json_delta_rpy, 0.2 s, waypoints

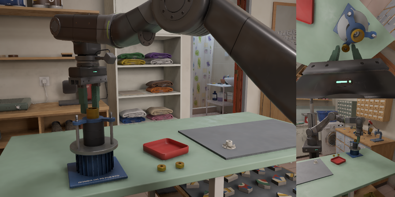R 553 530 179, 0 1 -100, -88 48 0, 38. Camera -165 350 318, 99 1 -16, 1 -100 -1

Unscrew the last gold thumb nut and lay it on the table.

{"arm": {"position": {"x": 0.5, "y": 0.2, "z": 0.2}, "rotation": {"roll": -0.2, "pitch": 0.0, "yaw": -28.0}}}
